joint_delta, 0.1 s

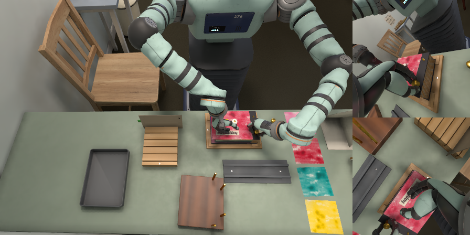R joints 126 44 -117 97 135 -46 173, 549 0 92, 17 80 -57, -12 -55 -82, 35, tips 12 15 104, 20 63 105, 5 63 105. L joints 89 44 -65 68 154 -106 -54, 555 98 76, 0 -1 -100, 62 78 -1, 14, tips 12 -27 105, 20 -54 105, 6 -53 105. Torso joints 152. Base. Camera 892 -164 883, -45 -6 -89, -2 100 -5

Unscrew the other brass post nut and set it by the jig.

R497502499502494507498506t500500500i500500500m500512501 L455575531634357705668496t501497499i500503500m500501500
